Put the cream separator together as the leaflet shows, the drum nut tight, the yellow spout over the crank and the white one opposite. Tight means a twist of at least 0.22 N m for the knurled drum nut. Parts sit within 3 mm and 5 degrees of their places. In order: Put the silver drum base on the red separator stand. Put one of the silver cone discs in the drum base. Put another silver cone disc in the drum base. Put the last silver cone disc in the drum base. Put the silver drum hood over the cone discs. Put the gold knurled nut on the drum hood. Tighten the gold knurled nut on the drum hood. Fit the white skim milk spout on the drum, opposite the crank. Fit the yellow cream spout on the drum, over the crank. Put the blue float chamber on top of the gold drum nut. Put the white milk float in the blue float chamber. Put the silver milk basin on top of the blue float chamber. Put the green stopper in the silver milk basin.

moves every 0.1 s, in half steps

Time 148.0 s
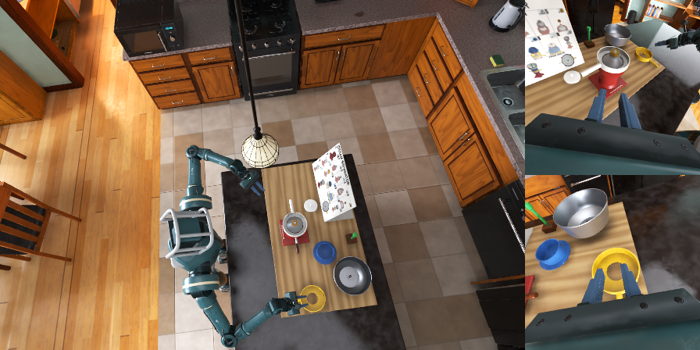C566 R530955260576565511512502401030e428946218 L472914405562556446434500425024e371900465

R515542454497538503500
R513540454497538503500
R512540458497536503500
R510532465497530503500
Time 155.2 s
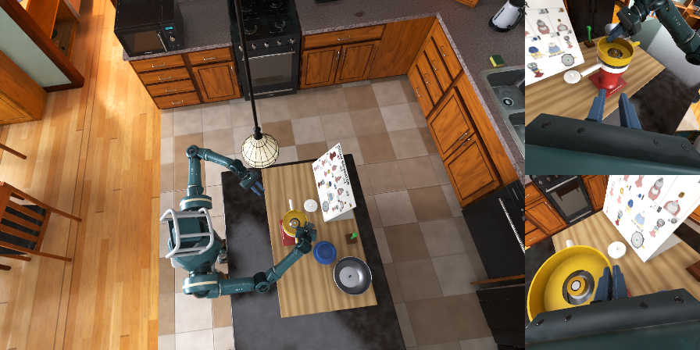C566 R536933364516566573598500479004e470924283 L472914405562556446434500424024e371900465

hold
hold
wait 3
R502504501499498498500
R504510501499496498500
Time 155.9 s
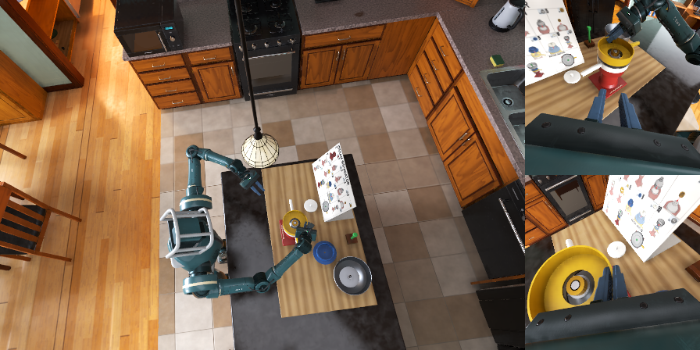C566 R536934364516567573598499480004e470924283 L472914405562556446434500424024e371900465

R501512502
R500512500500498500500
R500512500
R500512500
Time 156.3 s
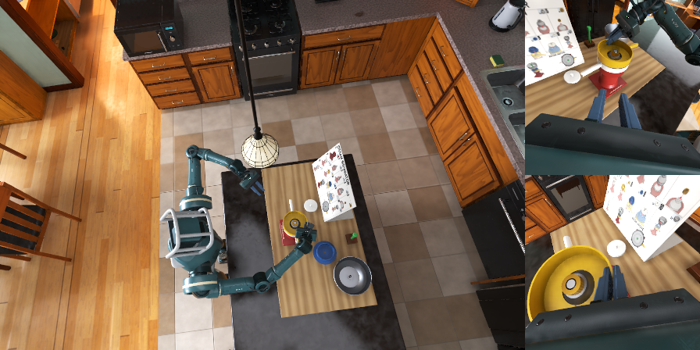C566 R536936364515567573598499481004e470924283 L472914405562556446434500424024e371900465

R500508500
hold
R500502500
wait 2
R500502500500500500520
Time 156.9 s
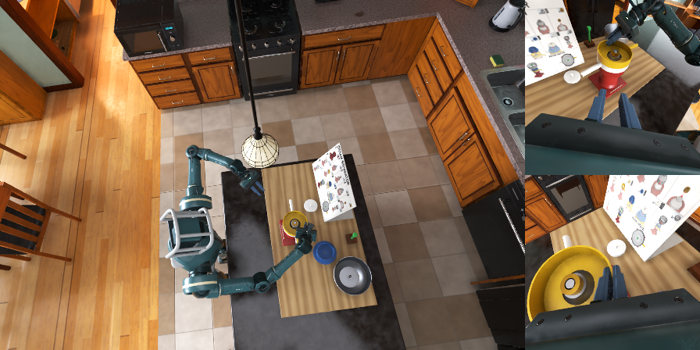C566 R536937364515567573598499481004e470925283 L472914405562556446434500424024e371900465

hold
hold
hold
hold
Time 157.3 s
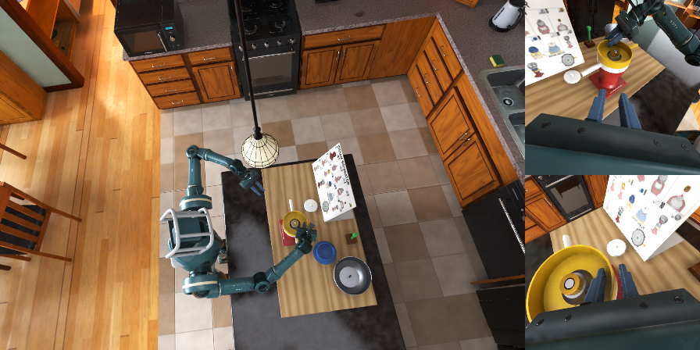C566 R536937364515567573598499481024e470925283 L472914405562556446434500424024e371900465

hold
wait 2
R500468500
R504440495500502500500
R519440468500514500500
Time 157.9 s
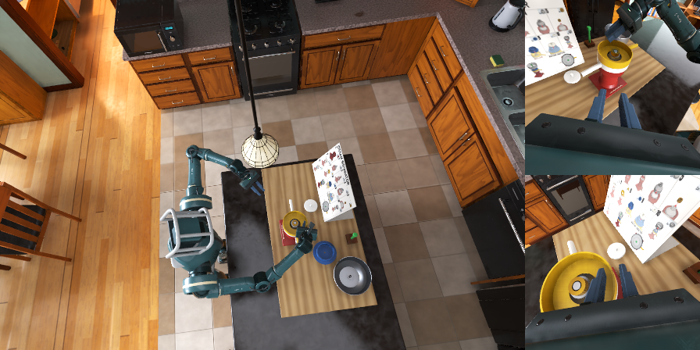C566 R536929363516567573598499480024e471922283 L472914405562556446434500424024e371900465

R538464436500528500500e505496466
R554482415500538500500
R556496412500540500500
R554506415500540500500
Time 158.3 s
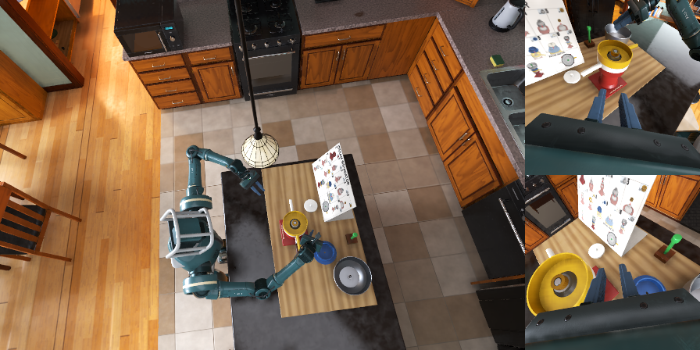C566 R547926346534567566589499455024e471922275 L472914405562556446434500424024e371900465

R549516420502540501505
R545528427502540501500 L500500500
R541540435500540500500
R536554444500540500497
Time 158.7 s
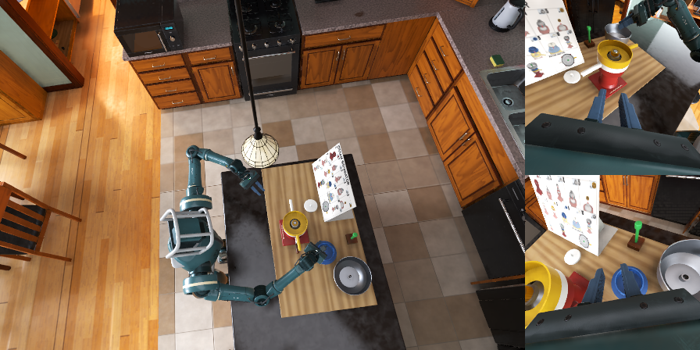C566 R556931333550566556575500434029e470926267 L472914405562556446434500424024e371900465

R531566448500540500500e485540486
R526578457500540500500
R523586461500540500500
R520592466500540500500
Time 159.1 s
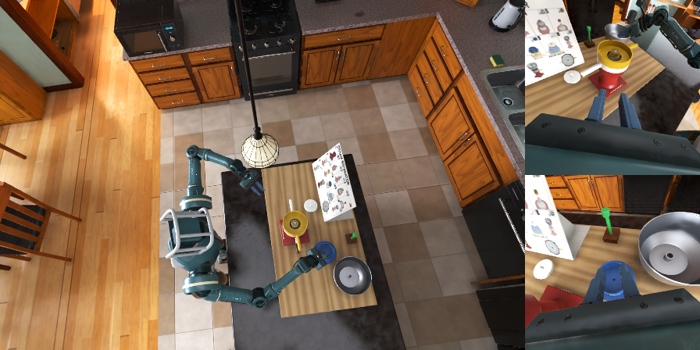C566 R562949322565567537550500413026e466934264 L472914405562556446434500424024e371900465

R517588467500538500500
R513574477500530500504
R509552482500522500500
R505528491500512500497
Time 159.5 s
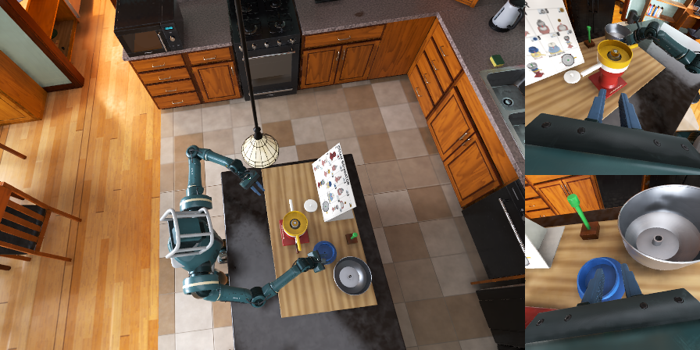C566 R565963317571567524532500405030e463940265 L472914405562556446434500424024e371900465

hold
R500500500
hold
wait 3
R508522502500502500500
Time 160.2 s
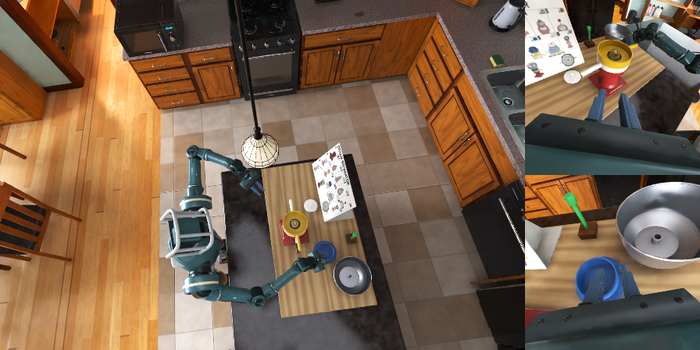C566 R565964317571567523531500405028e463941266 L472914405562556446434500424024e371900465

R515544504
R519554505
R518546503e504494516
R513540504e506492514
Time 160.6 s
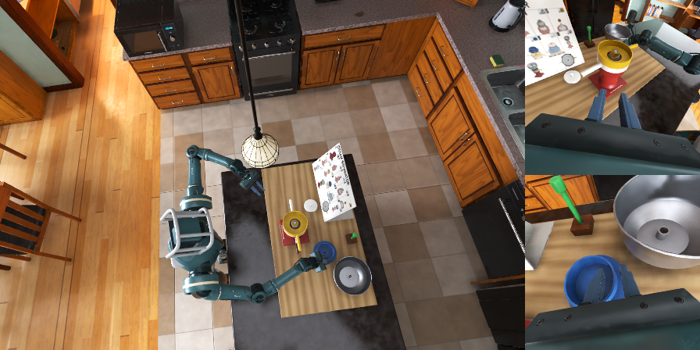C566 R569974318571567523530500405028e464941270 L472914405562556446434500424024e371900465

R512534503
R512532503
R512526503
R506516502
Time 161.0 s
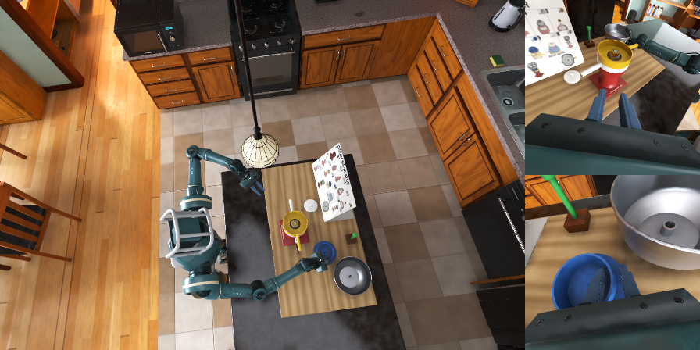C566 R571980319571567523530500405028e464939274 L472914405562556446434500424024e371900465

R501506502
hold
hold
hold
R500500500500500500472
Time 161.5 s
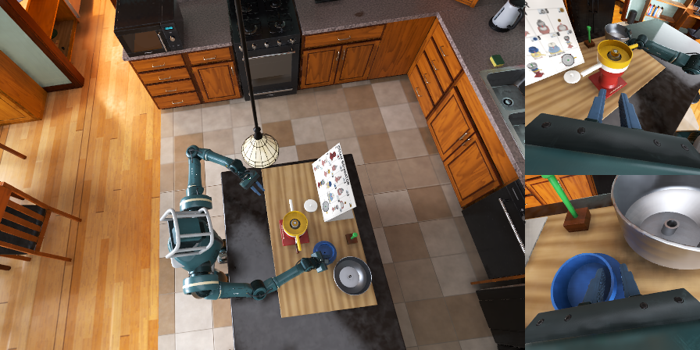C566 R571980319571567523530500405027e464939274 L472914405562556446434500424024e371900465

hold
hold
hold
hold
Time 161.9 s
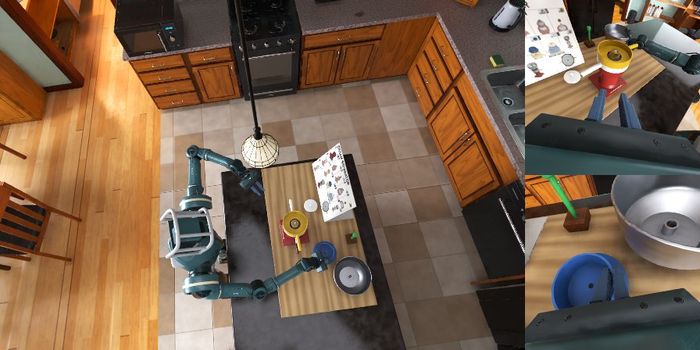C566 R571980319571567523530500405006e464939274 L472914405562556446434500424024e371900465

hold
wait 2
R500470500
R500440500
R500426500
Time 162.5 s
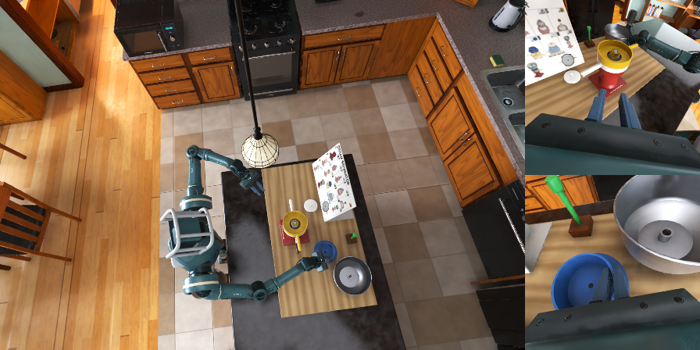C566 R571973319571567523530500405006e465938273 L472914405562556446434500424024e371900465

R498440499500500500500
R500466500
R502488501
hold
